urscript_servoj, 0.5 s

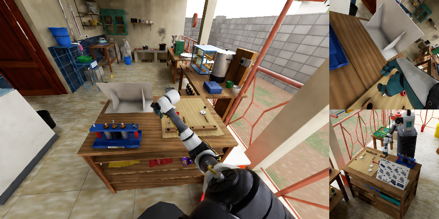R joints 28 34 101 28 -87 12, 540 -418 928, -1 0 -100, 99 -14 -1, 29, tips 15 25 124, 23 69 126, 6 69 126, -10 40 66, -21 40 59. Torso joints 320. Base. Head -40 36. Camera 86 -62 1432, 59 -52 -62, -64 -76 3
servoj([0.4824, 0.5963, 1.7561, 0.4942, -1.5259, 0.2136])
rq_move(177)
set_thumb([0.015, 0.025, 0.124])
set_index([0.023, 0.069, 0.126])
set_middle([0.006, 0.069, 0.126])
set_ring([-0.010, 0.040, 0.066])
set_little([-0.021, 0.040, 0.059])
set_torso([0.320])
set_base([0.000, 0.000, 0.0000])
set_head([-0.7001, 0.6203])

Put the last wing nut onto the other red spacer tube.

servoj([0.4594, 0.7789, 1.5791, 0.9240, -1.3516, -0.2287])
set_index([0.024, 0.070, 0.125])
set_middle([0.006, 0.070, 0.126])
set_ring([-0.010, 0.040, 0.067])
set_little([-0.021, 0.040, 0.060])
set_base([0.000, 0.000, -0.0006])
